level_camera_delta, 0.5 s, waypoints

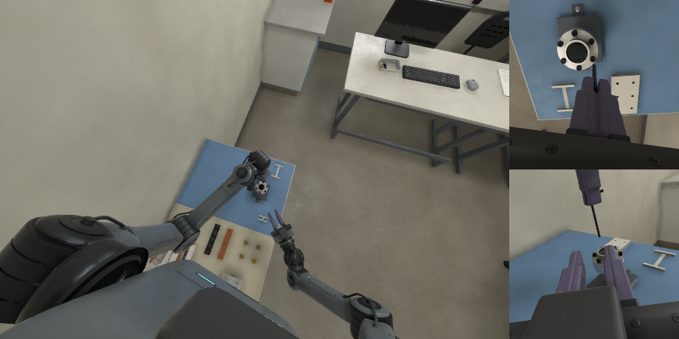R 88 832 68, -41 0 91, 91 0 41, 24. L 17 799 236, 0 100 0, -84 0 55, 4. Base. Camera 1013, 0 94 33, 100 0 0

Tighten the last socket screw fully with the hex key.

L501500500501381500496 B500500500
